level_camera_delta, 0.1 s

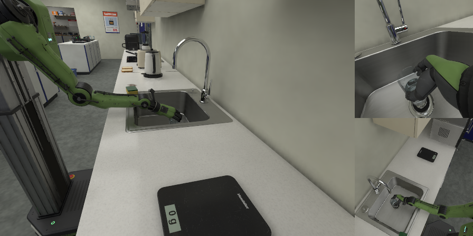R -12 450 910, 28 70 66, 92 0 -39, 63, tips 15 13 124, 21 93 128, 4 88 125, -12 90 122. Camera 1288, 1 46 89, 100 -3 0

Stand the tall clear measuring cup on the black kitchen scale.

R502478499500500500484t502530494i500489501m501485498r500498500
